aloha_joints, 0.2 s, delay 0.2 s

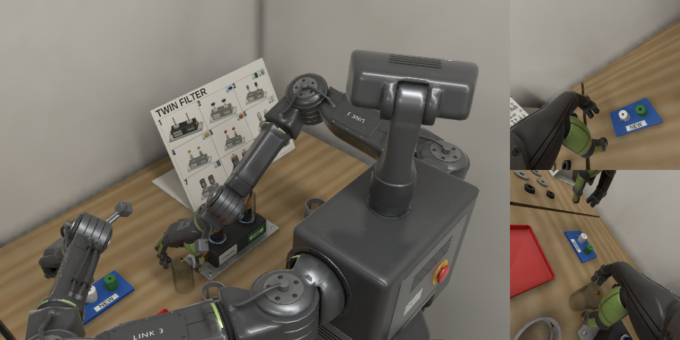R joints 96 5 -119 100 -133 53 -91, 448 93 899, 0 0 -100, 88 48 0, 60, tips 15 9 125, 24 84 126, 6 84 125, -10 41 60, -22 39 56. L joints 87 63 -94 108 53 -64 65, 527 305 970, 0 0 -100, -99 -17 0, 47, tips 15 -16 124, 24 -78 125, 6 -77 125, -10 -40 66, -22 -39 60. Torso joints 455. Base. Camera -261 610 1862, 53 -57 -62, -73 -69 1
[1.510, 1.103, -1.645, 1.890, 0.921, -1.124, 1.132, 0.49, 0.015, -0.016, 0.124, 0.024, -0.078, 0.125, 0.006, -0.077, 0.125, -0.010, -0.040, 0.066, -0.022, -0.039, 0.060, 1.671, 0.090, -2.070, 1.754, -2.316, 0.919, -1.583, 0.63, 0.015, 0.009, 0.125, 0.024, 0.084, 0.126, 0.006, 0.084, 0.125, -0.010, 0.041, 0.060, -0.022, 0.039, 0.056, 0.455, 0.000, 0.000, 0.000]

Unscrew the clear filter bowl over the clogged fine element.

[1.510, 1.103, -1.645, 1.890, 0.921, -1.124, 1.132, 0.49, 0.015, -0.016, 0.124, 0.024, -0.078, 0.125, 0.006, -0.077, 0.125, -0.010, -0.040, 0.067, -0.021, -0.039, 0.059, 1.682, 0.094, -2.065, 1.763, -2.305, 0.922, -1.586, 0.62, 0.015, 0.010, 0.125, 0.023, 0.085, 0.126, 0.006, 0.084, 0.126, -0.010, 0.040, 0.065, -0.021, 0.039, 0.059, 0.455, 0.000, 0.000, 0.000]
